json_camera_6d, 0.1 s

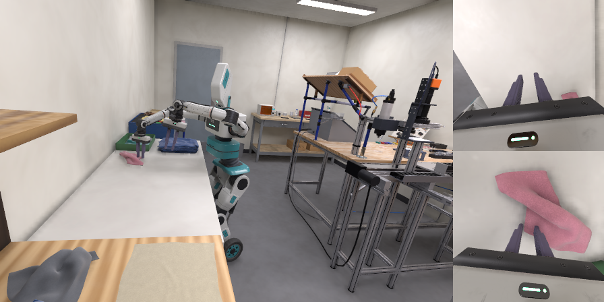R -668 40 1769, -14 94 30, -96 -20 18, 30. L -341 -21 1358, -29 93 24, -96 -27 -10, 30. Base. Camera 1455, 9 -95 -29
{"right": {"position": [-0.668, 0.040, 1.769], "rotation": [-0.229, 0.260, -0.938, -0.963, -0.201, 0.179], "gripper": 0.030}, "left": {"position": [-0.341, -0.021, 1.358], "rotation": [0.033, 0.256, -0.966, -0.957, -0.271, -0.104], "gripper": 0.030}, "base": [0.000, 0.000, 0.000]}

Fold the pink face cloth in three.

{"right": {"position": [-0.668, 0.042, 1.769], "rotation": [-0.230, 0.259, -0.938, -0.963, -0.202, 0.180], "gripper": 0.030}, "left": {"position": [-0.341, -0.021, 1.358], "rotation": [0.033, 0.256, -0.966, -0.957, -0.271, -0.104], "gripper": 0.030}, "base": [0.000, 0.000, 0.000]}
